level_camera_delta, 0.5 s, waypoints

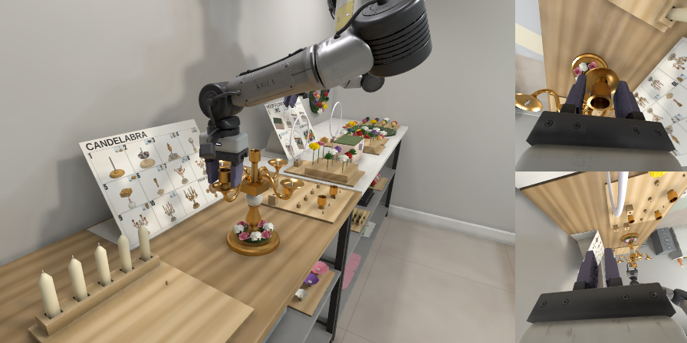R 138 172 1323, -29 82 -49, 85 0 -52, 15. L -68 254 647, 1 100 1, -93 1 37, 46. Base. Camera 473, 1 34 94, 100 -2 0

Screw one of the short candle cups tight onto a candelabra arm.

R500500500499500499500 L499500500500427499500 B500500500
